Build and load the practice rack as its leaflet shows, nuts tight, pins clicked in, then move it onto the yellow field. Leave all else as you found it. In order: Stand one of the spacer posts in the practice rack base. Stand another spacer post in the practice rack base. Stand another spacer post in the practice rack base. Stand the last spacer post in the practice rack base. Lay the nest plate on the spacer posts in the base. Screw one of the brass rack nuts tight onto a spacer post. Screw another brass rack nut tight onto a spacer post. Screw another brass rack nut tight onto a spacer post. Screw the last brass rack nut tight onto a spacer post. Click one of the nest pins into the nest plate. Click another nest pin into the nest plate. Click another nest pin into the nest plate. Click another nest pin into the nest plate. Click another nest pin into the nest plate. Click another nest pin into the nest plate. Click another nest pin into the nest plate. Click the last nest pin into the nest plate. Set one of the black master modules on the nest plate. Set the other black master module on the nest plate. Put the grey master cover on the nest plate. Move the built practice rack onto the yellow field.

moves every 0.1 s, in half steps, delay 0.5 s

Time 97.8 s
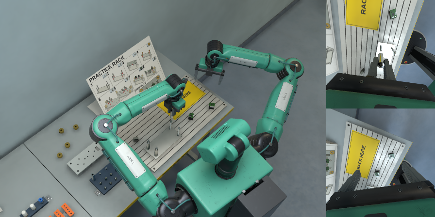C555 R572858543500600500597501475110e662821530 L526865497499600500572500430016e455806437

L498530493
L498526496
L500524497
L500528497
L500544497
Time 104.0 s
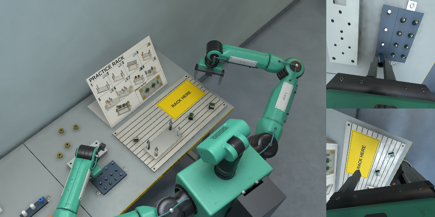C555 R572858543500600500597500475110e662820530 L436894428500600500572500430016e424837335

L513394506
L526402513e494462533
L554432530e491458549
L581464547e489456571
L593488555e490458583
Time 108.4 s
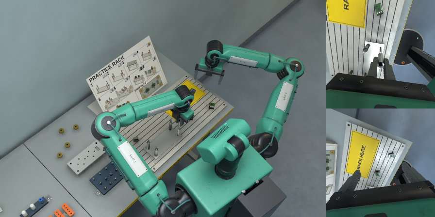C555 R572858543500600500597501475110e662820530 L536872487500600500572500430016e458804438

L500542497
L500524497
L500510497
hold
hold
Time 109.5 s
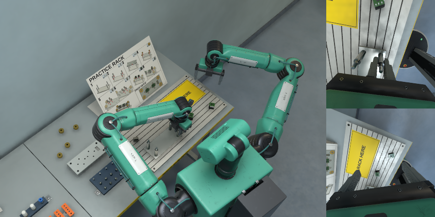C555 R572858543499600500597501475110e662820530 L536892487500600500572500430016e457813443

L497440497
L493416496
L474418490500500500540
L440440480500500500540
L414468473500500500540e440492435
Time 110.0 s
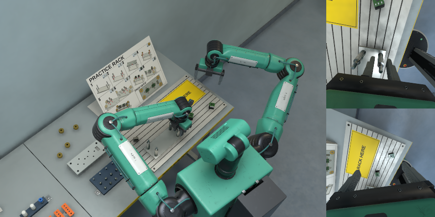C555 R572858543500600500597501475110e662820530 L536891487500600500572500430031e457813442

L402488470500500500540e437502429
L401498466500500500530
L402500468
L401498469
L401500469
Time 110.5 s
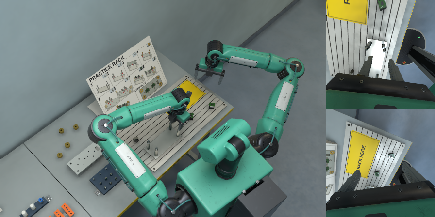C555 R572858543499600500597501475110e662820530 L529873486500600500572500430054e452805434

L402500468e457516423
L401500466e462514420
L401498469
L401498469
L401500469
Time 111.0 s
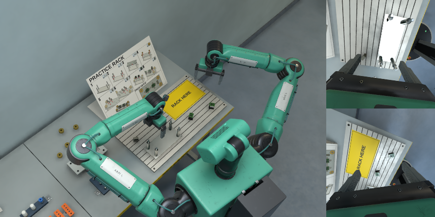C555 R572858543499600500597501475110e662820529 L502872478500600500572500430102e435808413

L401500469
L401498469e486516436
L402498468e490514440
L401498469e492518444
L401500469e494520451
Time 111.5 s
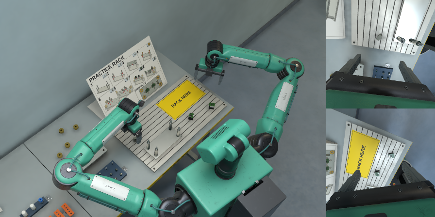C555 R572858543499600500597501475110e662820529 L475872470500600500572500430102e425814391

L405506470e495520458
L410520471e496524463
L430540476e496524475
L460562485
L484568494
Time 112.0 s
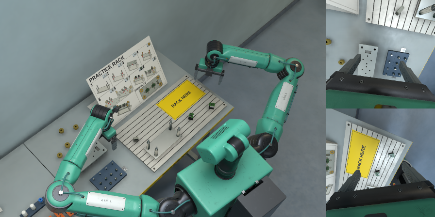C555 R572858543500600500597501475110e662820529 L448872462501600500572500430102e421819372

L497558497
L501538499
hold
hold
hold
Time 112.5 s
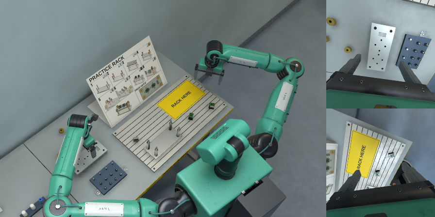C555 R572858543500600500597500475110e662820529 L427881456501600500572500430102e420826362

hold
L503500500
hold
L503498500
hold
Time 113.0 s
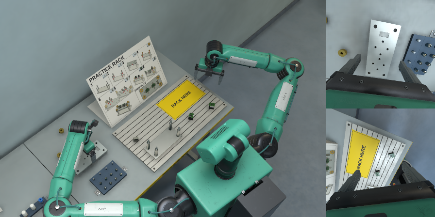C555 R572858543500600500597500475110e662820530 L427890456500600500572500430102e419829362

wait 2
L500522500
L500546500
L500554500
L500546500
L501526499
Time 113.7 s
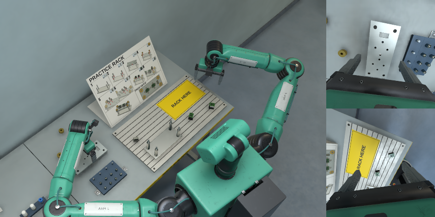C555 R572858543500600500597500475110e662820530 L427890456500600500572500430102e419829362

hold
hold
L501498499500500500468
hold
hold
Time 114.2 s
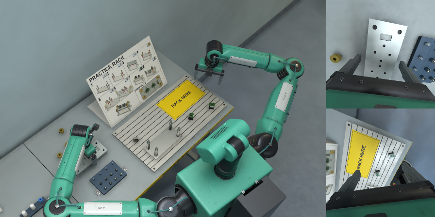C555 R572858543500600500597500475110e662820530 L427900456500600500572500430102e419833364

hold
L501494499e500494506
L501476499e502484504
L503450500
L503418500
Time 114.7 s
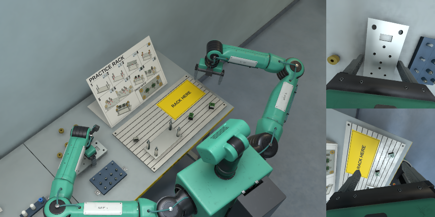C555 R572858543500600500597500475110e662820529 L427901456500600500572500430080e419833364

L506396500
L526398505
L549416512
L577448519e506468535
L597478524e505474545
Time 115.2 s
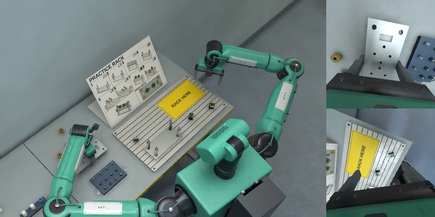C555 R571858543500600500597500475110e662820529 L427897456500600500572500430080e419831363

L604492525e505478554
L606496524e507482561
L606496524e510482566
L607496525e515480573
L607496525e518478576
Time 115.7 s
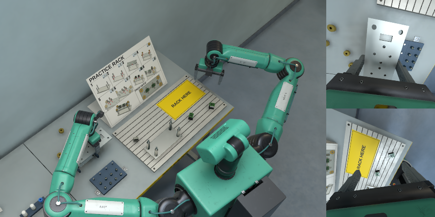C555 R572858543500600500597500475110e662820529 L437875459500600500572500430080e420823367

L606496524e523478578
L606496524e528480582
L604496525e534480585
L604496525e538480586
L604496522e543482586
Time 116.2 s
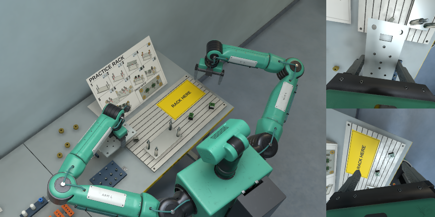C555 R572858543500600500597500475110e662820529 L465874466500600500572500430080e423817383

L606496524e549482586
L600498521e553484581
L576504515
L549510509
L521508503
